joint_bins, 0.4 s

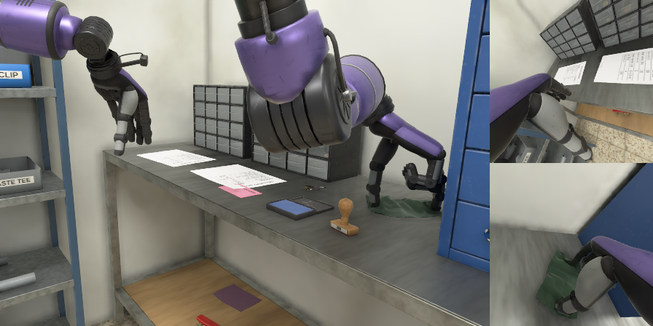R joints 11 18 16 83 -21 -87 73, 624 -816 905, 0 0 -100, -3 -100 0, 84, tips 26 7 217, 27 157 219, 10 76 130, -18 70 116, -37 68 104. L joints 63 13 -92 88 25 -75 85, 764 -25 1008, 0 0 -100, -100 0 0, 168, tips 26 19 216, 37 -182 218, 7 -183 219, -22 -184 213, -49 -181 180. Torso joints 794. Camera -349 -502 1207, 97 11 -22, 11 -99 1

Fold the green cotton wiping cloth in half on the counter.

129 128 129 126 128 128 129 139 128 125 128 128 132 128 128 128 128 128 128 128 128 128 128 128 128 128 128 128 128 128 255 128 128 128 128 128 128 128 128 128 128 128 128 128 128 128 128
